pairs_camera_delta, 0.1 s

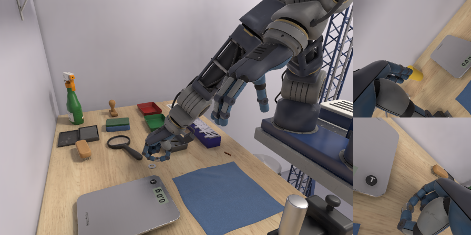R -59 130 674, 0 91 41, -100 -3 6, 6, tips 15 25 90, 15 50 92, 5 38 53, -9 36 48. L 113 -11 388, 0 91 42, 93 -15 34, 81, tips 13 10 103, 18 -89 104, 3 -89 105, -11 -90 102. Camera 436, 1 -91 -42

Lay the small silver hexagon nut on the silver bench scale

R: position x=-2 y=-3 z=-6 rotation rx=+0.0 ry=-2.2 rz=-1.1 grip=-6 thumb thumb_x=+1 thumb_y=+6 thumb_z=-2 index index_x=+1 index_y=-6 index_z=-2 middle middle_x=+0 middle_y=+0 middle_z=+0 ring ring_x=+0 ring_y=+0 ring_z=+0 | L: rotation rx=-0.1 ry=+0.0 rz=+0.1
